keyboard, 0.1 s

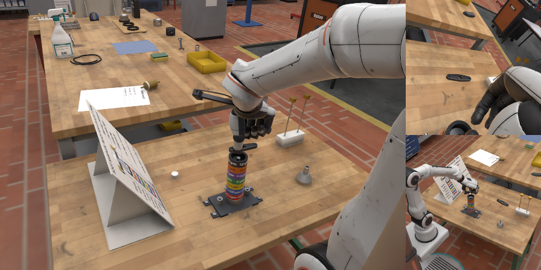R 123 501 709, 0 100 0, 34 0 94, 1, tips 24 50 154, 25 84 157, 9 62 105, -14 57 94, -30 55 85. Base. Camera 725, 2 55 84, 100 -3 0

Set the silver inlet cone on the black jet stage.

> thumb 0 -1 2 index -1 3 3
